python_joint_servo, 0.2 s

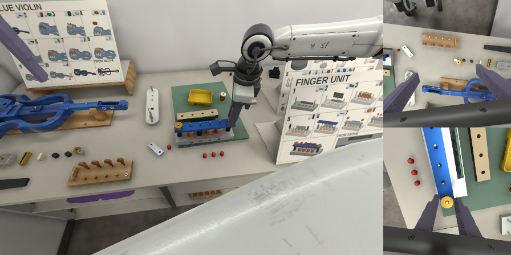R joints 107 63 -113 116 -86 80 -5, 404 -290 104, 0 0 -100, 83 -56 0, 36. L joints 112 37 -81 81 -75 115 -131, 483 219 346, 0 0 -100, 0 100 0, 128. Torso joints 399. Base. Head -22 53. Camera 139 -28 509, 56 -22 -80, -37 -93 0
right.servo_j([1.871, 1.093, -1.966, 2.022, -1.501, 1.400, -0.083])
right.gripper.move(0.036)
left.servo_j([1.957, 0.638, -1.406, 1.406, -1.306, 2.002, -2.288])
left.gripper.move(0.128)
torso.move(0.399)
base.move(0.000, 0.000, 0.000)
head.move(-0.382, 0.925)

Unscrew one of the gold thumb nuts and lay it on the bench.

right.servo_j([1.865, 1.095, -1.962, 2.028, -1.510, 1.399, 0.404])
left.servo_j([1.956, 0.639, -1.406, 1.408, -1.306, 2.000, -2.287])
torso.move(0.400)
